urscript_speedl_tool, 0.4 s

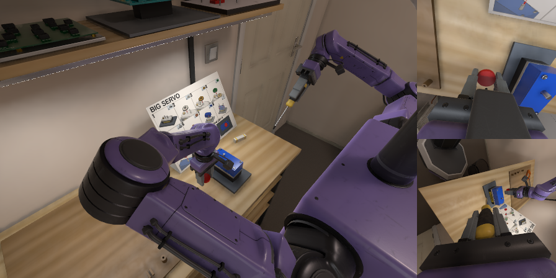R 329 377 646, -49 75 -44, -56 -66 -50, 30. L -9 594 428, 0 100 1, 67 -1 74, 38. Base. Camera 1523, 0 68 73, 100 -1 0

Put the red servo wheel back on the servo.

speedl(in_tool([0.000, 0.000, 0.000, 0.00, 0.00, 0.00]), a=5) # right
rq_move(200) # right
speedl(in_tool([0.004, 0.122, -0.146, 0.00, 0.00, 0.00]), a=5) # left
rq_move(177) # left
set_base([0.000, 0.000, 0.000])
